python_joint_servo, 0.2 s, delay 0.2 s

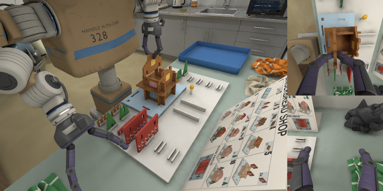R joints 111 73 -125 131 -45 -39 -137, 434 -377 160, 67 0 -74, 0 -100 0, 126, tips 0 -75 146, 0 74 146. L joints 127 6 -99 123 -65 27 30, 259 80 241, -1 0 -100, 100 0 -1, 1, tips 0 9 145, 0 -8 145. Torso joints 520. Base. Camera 654 -454 528, -52 60 -61, 78 62 -7
right.servo_j([1.936, 1.266, -2.182, 2.280, -0.783, -0.675, -2.383])
right.gripper.move(0.126)
right.move_thumb(0.000, -0.075, 0.146)
right.move_index(0.000, 0.074, 0.146)
left.servo_j([2.215, 0.112, -1.730, 2.147, -1.141, 0.475, 0.515])
left.gripper.move(0.001)
left.move_thumb(0.000, 0.009, 0.145)
left.move_index(0.000, -0.008, 0.145)
torso.move(0.520)
base.move(0.000, 0.000, 0.000)

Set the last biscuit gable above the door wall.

right.move_thumb(0.000, -0.074, 0.146)
right.move_index(0.000, 0.074, 0.147)
left.servo_j([2.191, 0.099, -1.744, 2.150, -1.136, 0.442, 0.521])
left.gripper.move(0.000)
left.move_thumb(0.000, -0.010, 0.134)
left.move_index(0.000, 0.021, 0.128)
